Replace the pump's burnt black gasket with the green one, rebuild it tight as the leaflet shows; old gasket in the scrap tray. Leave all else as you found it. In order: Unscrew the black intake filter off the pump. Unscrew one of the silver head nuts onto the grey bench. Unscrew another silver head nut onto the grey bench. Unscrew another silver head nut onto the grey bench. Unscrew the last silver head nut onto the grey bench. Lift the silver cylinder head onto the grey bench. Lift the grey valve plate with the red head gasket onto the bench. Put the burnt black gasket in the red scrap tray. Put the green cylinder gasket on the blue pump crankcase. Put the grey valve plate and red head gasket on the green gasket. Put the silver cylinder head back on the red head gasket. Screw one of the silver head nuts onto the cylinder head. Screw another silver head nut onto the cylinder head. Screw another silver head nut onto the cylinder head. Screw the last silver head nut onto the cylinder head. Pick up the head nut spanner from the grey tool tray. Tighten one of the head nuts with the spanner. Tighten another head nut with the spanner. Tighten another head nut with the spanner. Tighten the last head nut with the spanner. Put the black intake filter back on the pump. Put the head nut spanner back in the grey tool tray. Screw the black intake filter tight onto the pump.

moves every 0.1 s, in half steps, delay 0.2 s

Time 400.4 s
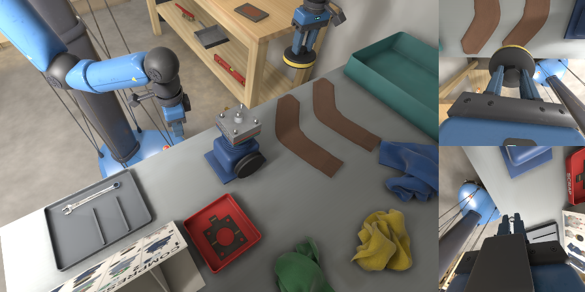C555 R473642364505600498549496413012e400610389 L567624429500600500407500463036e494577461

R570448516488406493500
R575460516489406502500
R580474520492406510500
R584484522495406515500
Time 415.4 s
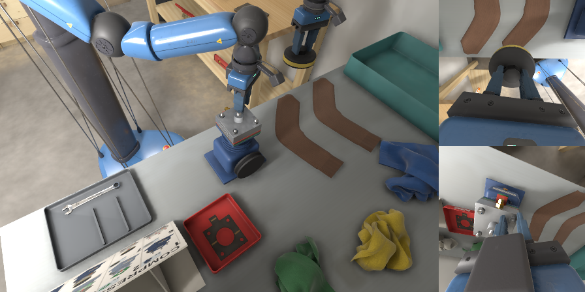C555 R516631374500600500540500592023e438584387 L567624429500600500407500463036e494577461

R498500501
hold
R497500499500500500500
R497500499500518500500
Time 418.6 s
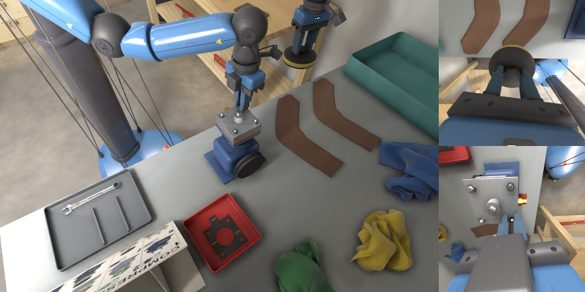C555 R516631374500600500438501578012e437585387 L567624429500600500407500463036e494577461

hold
hold
hold
R498498501500496500500
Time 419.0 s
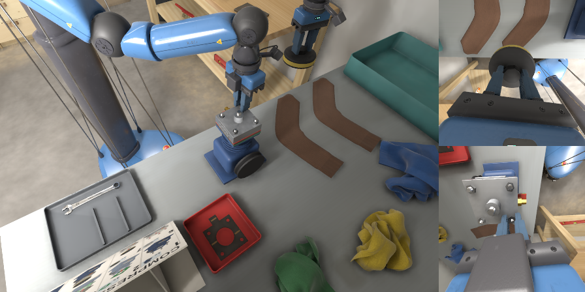C555 R516631374500600500438500578023e438584387 L567624429500600500407500463036e494577461

R500498500500460500500
R500500500500412500500
R500500500500390500500
R497498499500384500500
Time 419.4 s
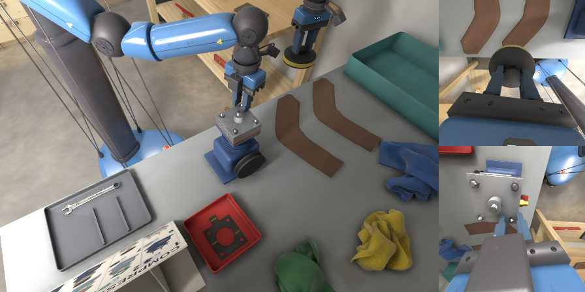C555 R516631374500600500415500553023e438584387 L567624429500600500407500463036e494577461

R498498501500384500500
R500500500500384500500
R500500500500384500500
R499498498500384500500
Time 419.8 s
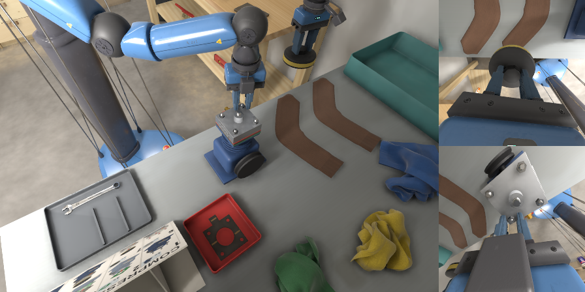C555 R516631374500600500405500467023e438584387 L567624429500600500407500463036e494577461

R498498501500384500500
R498500501500384500500
R498500501500382500500
R500498500500384500500
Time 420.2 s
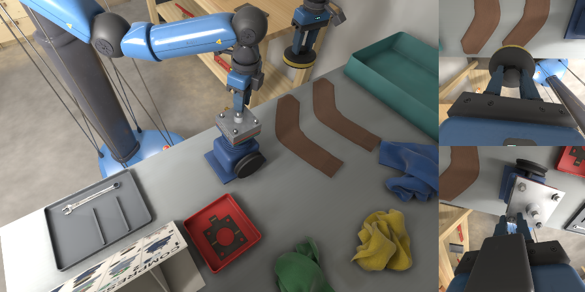C555 R516631374500600500466500406023e437585387 L567624429500600500407500463036e494577461

R500498500500384500500
R500500500500384500500
R497500499498384501500
R497498499498384501500
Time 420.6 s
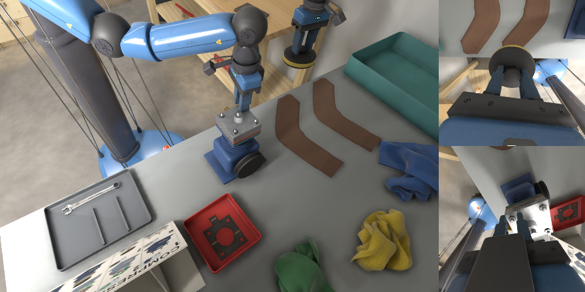C555 R516631374500600500553500415023e438585387 L567624429500600500407500463036e494577461

R498498501500382500500
R500500500500382500500
R500500500500384500500
R500498500500384500500
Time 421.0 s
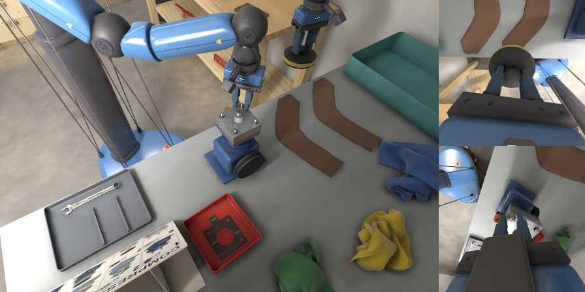C555 R516631374500600500599500489023e438585387 L567624429500600500407500463036e494577461

R498498501500384500500
R498500501500386500500
R498500501500398500500
R500500500500414500477
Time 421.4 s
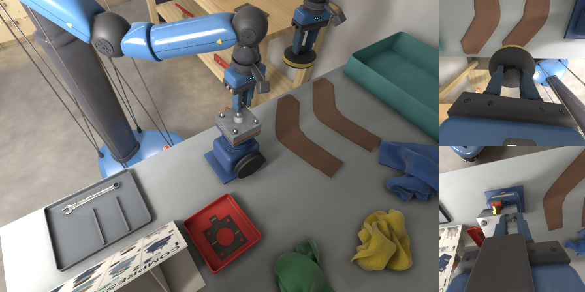C555 R516631374500600500571500570023e438585387 L567624429500600500407500463036e494577461

R500498500500448500500
R500498500500482500500
hold
hold
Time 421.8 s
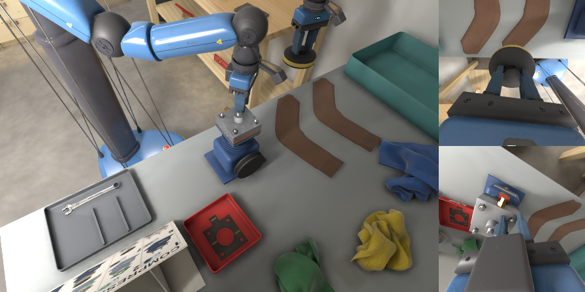C555 R516631374500600500536500593023e438584387 L567624429500600500407500463036e494577461

hold
R497500499500502500500
R497500499500538500500
R497500499500586500500
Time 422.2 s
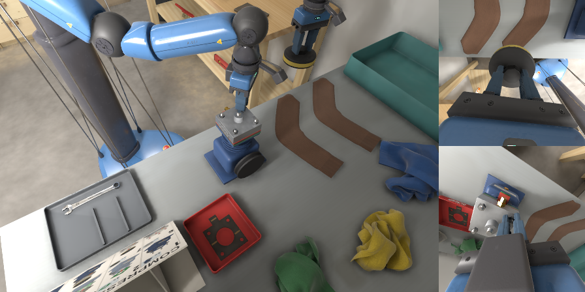C555 R516631374500600500537500593012e438584387 L567624429500600500407500463036e494577461

R497500499500608500500
R497500499500612500500
R497500499500614500500
R497500499500612500500
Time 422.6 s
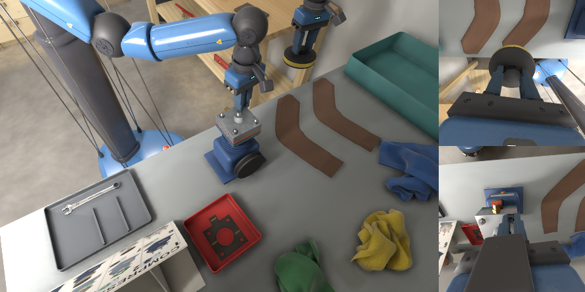C555 R516631374500600500590500543012e438585387 L567624429500600500407500463036e494577461

R496500498500612500500
R496500498500614500500
R496500498501614502500
R496500498501612502500
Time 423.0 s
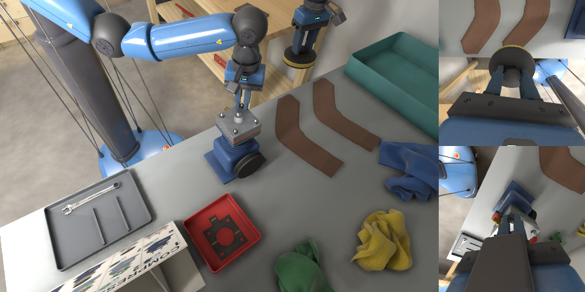C555 R516631374501600500591499458012e437585387 L567624429500600500407500463036e494577461

R494500499501612502500
R494500499500614500500
R494500499499614503500
R494500499501614502500
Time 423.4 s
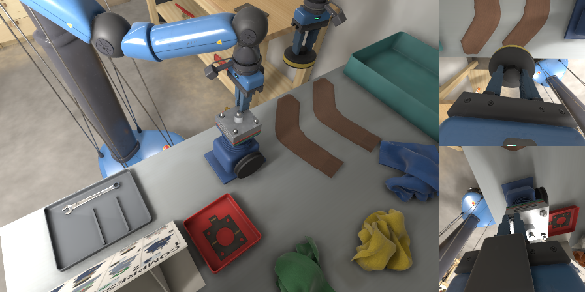C555 R516631374501600500527500404012e437585387 L567624429500600500407500463036e494577461

R494500499500612500500
R494500499500612500500
R496500501501614502500
R494500502501614502500
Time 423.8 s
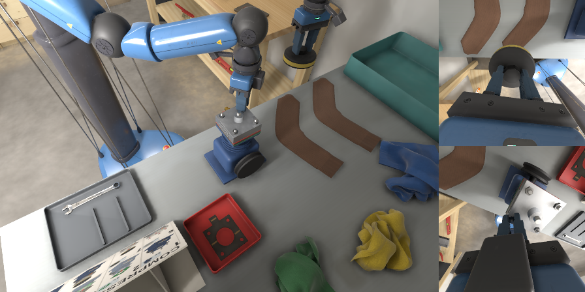C555 R516631374501600500443500418012e437585387 L567624429500600500407500463036e494577461

R496500501501612502500
R496500501501612502500
R496500501500614500500
R496500501500612500500
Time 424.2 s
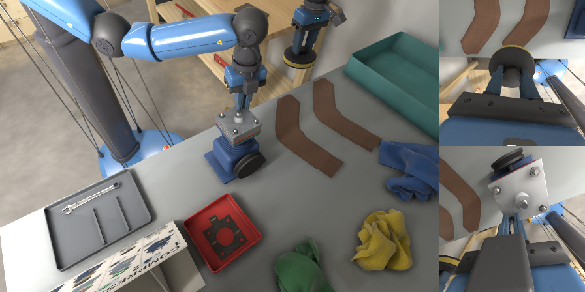C555 R516631374500600500400500491012e438584387 L567624429500600500407500463036e494577461

R497500502500612500500
R497500502500610500500
R497500502500574500500
R498500501500528500500
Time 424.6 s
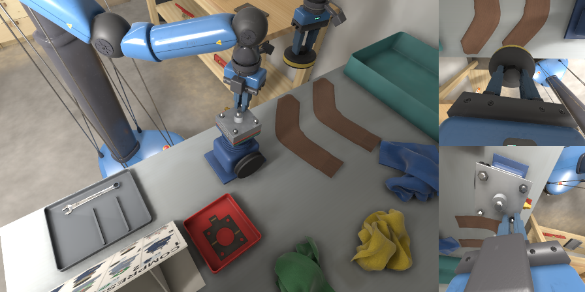C555 R516631374500600500428500570012e437585387 L567624429500600500407500463036e494577461

hold
hold
R498500501500500500511
hold
hold
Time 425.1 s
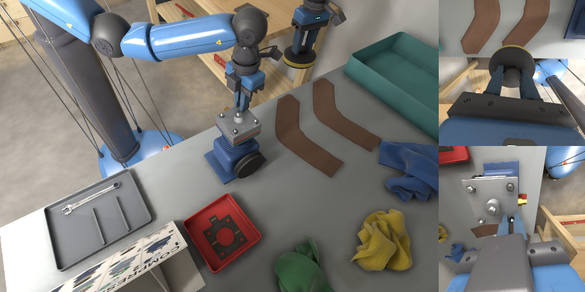C555 R516631374501600500438500578012e437585387 L567624429500600500407500463036e494577461

hold
hold
hold
R499498498500482500500
R499498498500436500500
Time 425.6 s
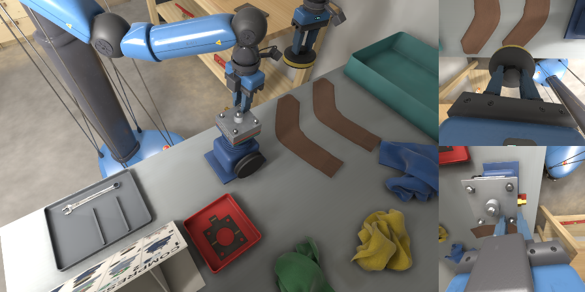C555 R516632374500600500437500578023e437585387 L567624429500600500407500463036e494577461

R498498501500398500500
R498498501500386500500
R498500501500384500500
R500500500500382500500
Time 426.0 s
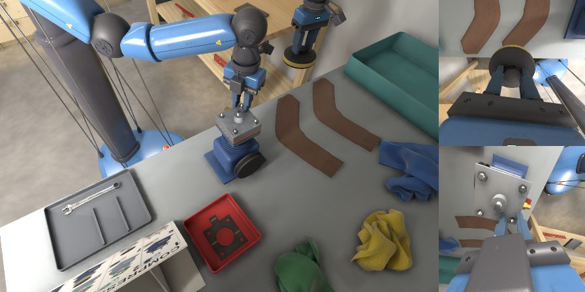C555 R516631374500600500406500533023e437585387 L567624429500600500407500463036e494577461

R500500500498384501500
R500498500500384500500
R498498501500382500500
R498498501500384500500
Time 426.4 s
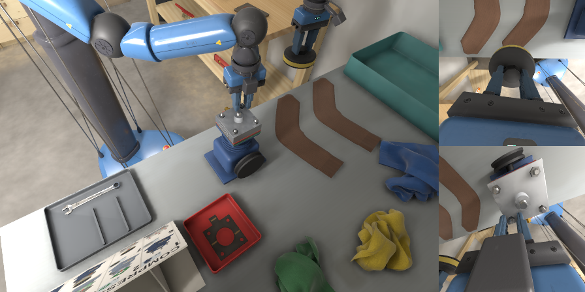C555 R516631374500600500415500447023e437585387 L567624429500600500407500463036e494577461

R498500501500384500500
R500500500500384500500
R499500498500384500500
R500498500500384500500
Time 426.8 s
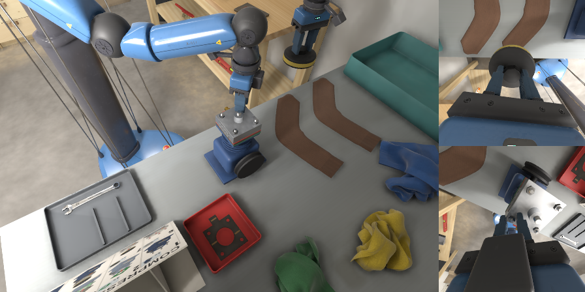C555 R516631374500600500489500401023e437585387 L567624429500600500407500463036e494577461

R498498501500384500500
R498498501499382498500
R500500500499382498500
R500500500498384501500
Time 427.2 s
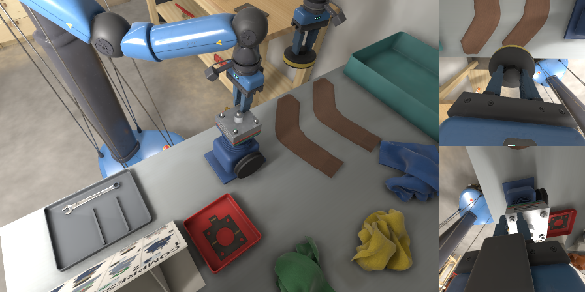C555 R516631374500600500570500429023e437585387 L567624429500600500407500463036e494577461

R498498501498384501500
R498500501500384500500
R500500500500384500500
R499498498500384500500
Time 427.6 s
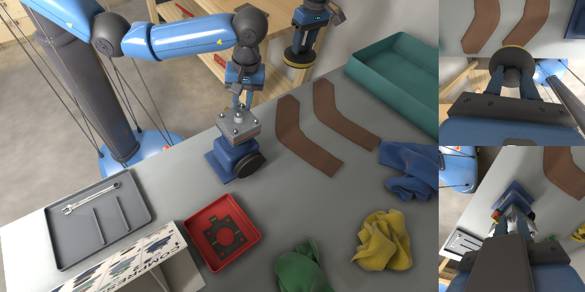C555 R516631374500600500599500511023e438585387 L567624429500600500407500463036e494577461

R499498498500390500500
R498500501500406500500
R498500501500430500477
R498500501500466500500
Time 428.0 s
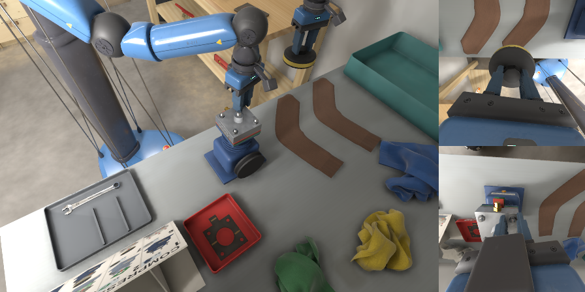C555 R516631374500600500557500582023e438585387 L567624429500600500407500463036e494577461

R500498500500492500500
R500498500
hold
hold
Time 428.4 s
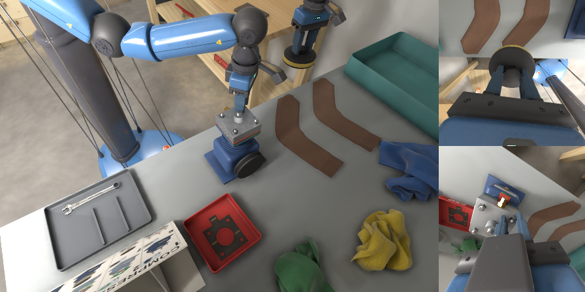C555 R516631374500600500536500593013e438584387 L567624429500600500407500463036e494577461

R499500498500518500500
R499500498500560500500
R499500498500596500500
R499500498500608500500
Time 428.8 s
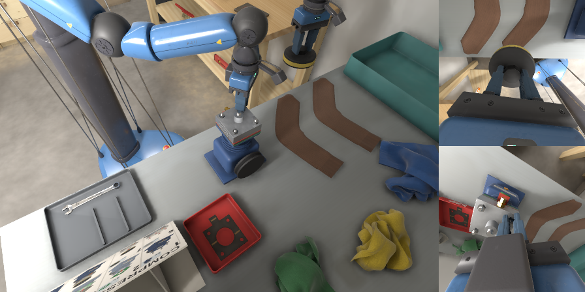C555 R516631374500600500547500588012e438584387 L567624429500600500407500463036e494577461

R499500498500610500500
R499500498500612500500
R496500498500612500500
R496500498500612500500
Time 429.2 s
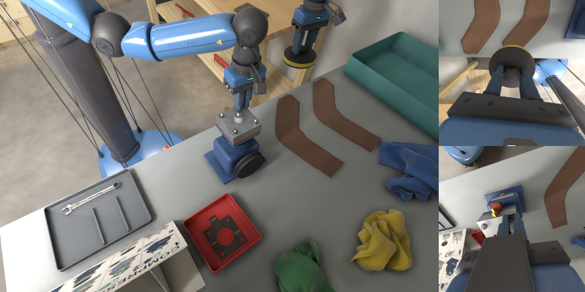C555 R516631374500600500597500525012e438584387 L567624429500600500407500463036e494577461

R496500498498610501500
R496500498498610501500
R496500498501612502500
R494500499501612502500
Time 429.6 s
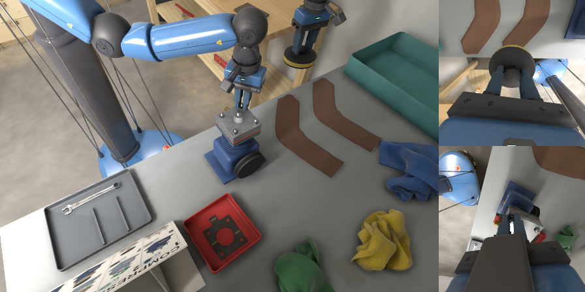C555 R516631374501600500583499444012e438585387 L567624429500600500407500463036e494577461

R494500499500610500500
R494500499500610500500
R494500499501610502500
R493500500501610502500
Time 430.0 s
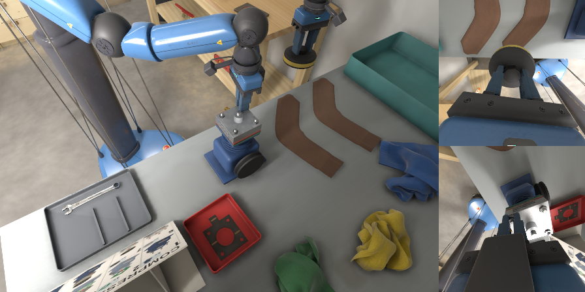C555 R516632374501600500512500401012e437585387 L567624429500600500407500463036e494577461

R493500500501612502500
R494500502501612502500
R494500502501610502500
R494500502500610500500
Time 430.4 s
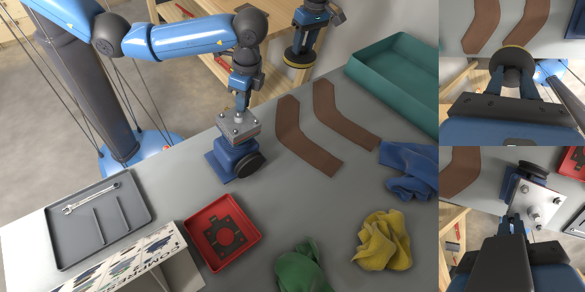C555 R516632374501600500433500426012e438585387 L567624429500600500407500463036e494577461

R494500502500612500500
R494500502501610502500
R497500502501610502500
R497500502500610500500
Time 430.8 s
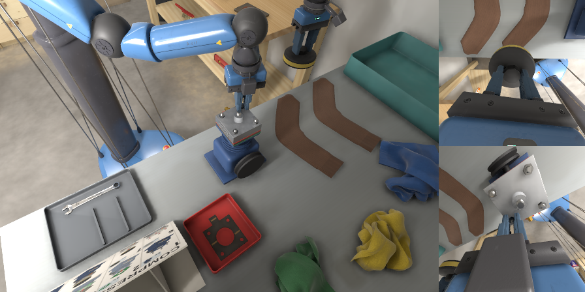C555 R516632374500600500400500502012e437585387 L567624429500600500407500463036e494577461

R497500502500594500500
R497500502500550500500
hold
R498500501500504500500
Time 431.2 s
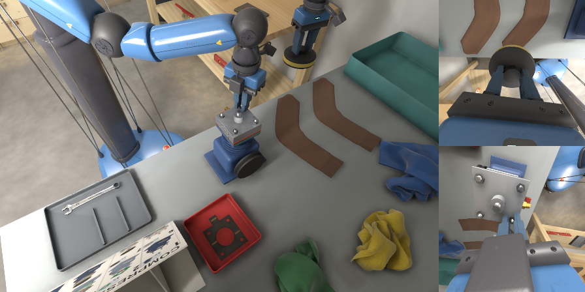C555 R516632374500600500426500568013e437585387 L567624429500600500407500463036e494577461

hold
hold
R498500501500500500513
hold
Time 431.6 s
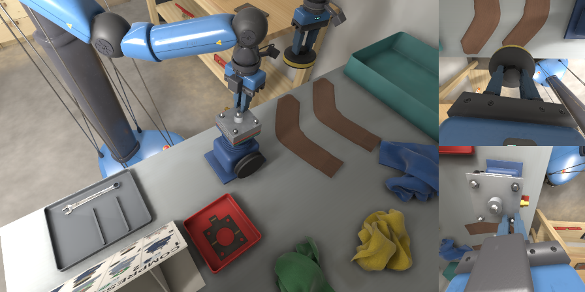C555 R516632374500600500428500570013e438585387 L567624429500600500407500463036e494577461

hold
hold
R498498501
hold
hold
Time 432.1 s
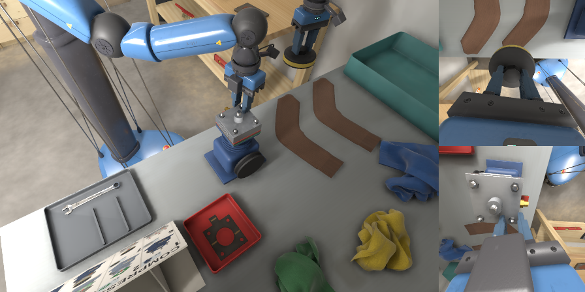C555 R516632374500600500428500570026e437585387 L567624429500600500407500463036e494577461

hold
R499472498
R493446497500498500500
R472452490501482497500
R448474479498464494500
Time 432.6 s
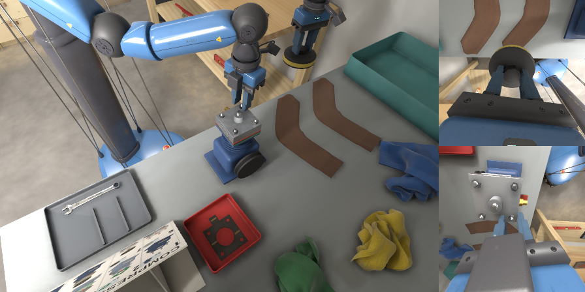C555 R515626374500600500428500569026e438584387 L567624429500600500407500463036e494577461

R429490468493452486500
R414498460490442478503
R406502459486438478500
R406504459483438485500
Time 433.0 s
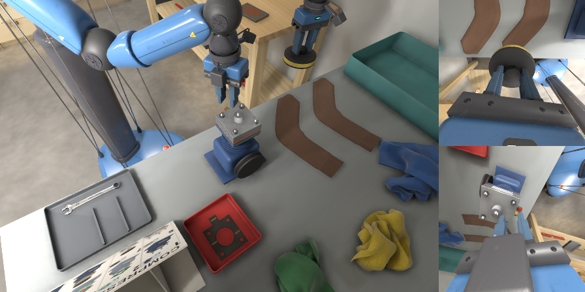C555 R501622367512599497409512540026e423598386 L567624429500600500407500463036e494577461

R406512459481438493500
R407520460481438500500
R408530462483438507500
R409540464484436513500
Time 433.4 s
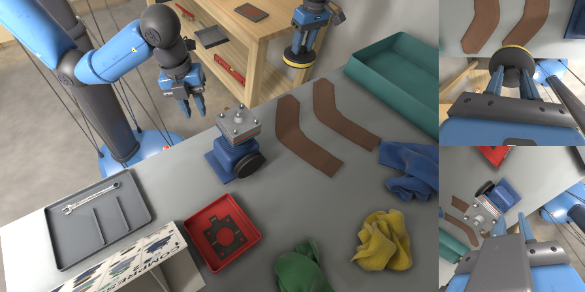C555 R480624358522597492403522492029e403609386 L566624429500600500407500463036e494577461

R410548465488436518500
R410554465492438520500
R412556467496438519500
R413558469499438520503
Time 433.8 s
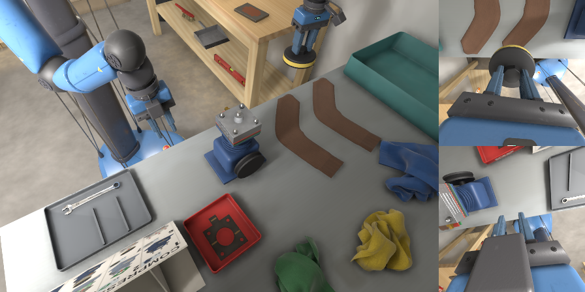C555 R460635350515599493417509445029e389613388 L567624429500600500407500463036e494577461

R414558470501436521500
R413556469505436518500
R413556469503436512500
R415556469502436506500
